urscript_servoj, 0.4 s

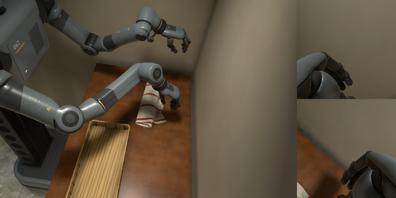R joints 56 16 -53 74 26 -73 55, 678 36 118, -4 0 -100, 99 10 -4, 20, tips 17 28 123, 25 65 125, 6 65 125, -14 65 121. L joints 34 13 -8 100 -6 -79 23, 697 228 274, 33 10 -94, -93 -12 -34, 21, tips 16 -28 123, 25 -65 125, 6 -65 124, -14 -66 121. Torso joints 677. Base. Camera 609 -643 943, -2 64 -77, 99 12 8
servoj([0.9731, 0.2726, -0.9334, 1.2840, 0.4525, -1.2803, 0.9528]) # right
rq_move(202) # right
set_thumb([0.017, 0.028, 0.123]) # right
set_index([0.025, 0.065, 0.125]) # right
set_middle([0.006, 0.065, 0.125]) # right
set_ring([-0.014, 0.065, 0.121]) # right
servoj([0.5911, 0.2285, -0.1389, 1.7518, -0.1005, -1.3786, 0.4069]) # left
rq_move(200) # left
set_thumb([0.016, -0.028, 0.123]) # left
set_index([0.025, -0.065, 0.125]) # left
set_middle([0.006, -0.065, 0.124]) # left
set_ring([-0.014, -0.066, 0.121]) # left
set_torso([0.677])
set_base([0.000, 0.000, 0.0000])

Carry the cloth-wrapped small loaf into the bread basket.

servoj([0.9733, 0.2724, -0.9334, 1.2831, 0.4527, -1.2798, 0.9525]) # right
servoj([0.6124, 0.2333, -0.1464, 1.7947, -0.1648, -1.3658, 0.4348]) # left
rq_move(199) # left
set_thumb([0.017, -0.028, 0.123]) # left
set_ring([-0.014, -0.065, 0.121]) # left
set_base([0.000, 0.000, -0.0001])
